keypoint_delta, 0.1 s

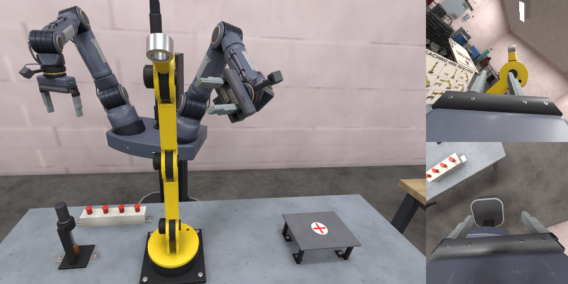R -515 285 758, 0 100 0, -97 0 23, 110. L -4 114 418, -59 -18 -79, -46 -73 51, 47. Base. Camera 593, 2 45 89, 100 -5 0

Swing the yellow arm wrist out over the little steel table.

R500500500500500500500500500 L503479466486487526466492519 B500500500
